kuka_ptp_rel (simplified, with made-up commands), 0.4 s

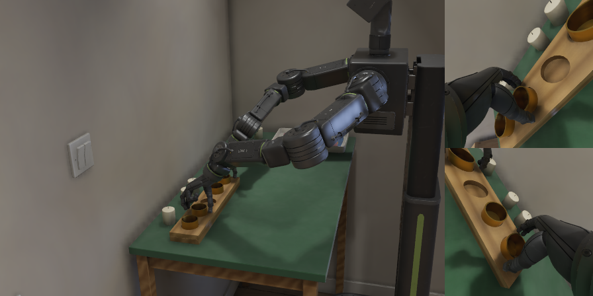R joints 78 -1 -104 73 46 -54 68, 545 145 50, 0 0 -100, 90 43 0, 67, tips 12 -1 104, 20 79 106, 5 79 106, -8 34 55, -18 33 50. L joints 59 68 -80 98 42 -49 40, 544 383 48, 0 21 -98, -100 7 2, 67, tips 12 1 105, 20 -79 106, 5 -79 105, -9 -34 55, -18 -33 50. Torso joints 785. Base. Camera -8 1644 749, 32 -88 -35, -94 -33 -5

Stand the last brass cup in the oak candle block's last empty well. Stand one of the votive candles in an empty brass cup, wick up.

R: PTP_REL {A1 2.23, A2 1.19, A3 1.51, A4 2.84, A5 1.75, A6 -2.20, A7 -0.57}
R: GRIP(67.7)
L: PTP_REL {A1 2.02, A2 1.35, A3 1.19, A4 1.77, A5 3.57, A6 -2.00, A7 -2.17}
L: GRIP(67.0)
